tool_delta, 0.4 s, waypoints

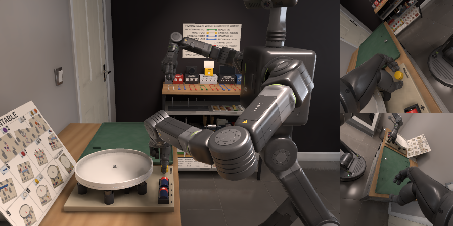R 12 260 1558, 0 100 0, -33 0 -94, 36, tips 15 21 124, 24 72 125, 6 72 125, -10 40 66, -21 39 60. L -16 482 954, 1 100 0, 0 0 -100, 36, tips 15 -21 125, 24 -72 125, 6 -72 125, -10 -41 66, -21 -39 59. Base. Camera 524, 0 28 96, 100 -1 0

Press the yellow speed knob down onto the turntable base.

Rt500500500i500500500m500500500r500501500l500500499 L500500487500500500499t500500500i500500500m500500500r500500499l500500500 B500500500
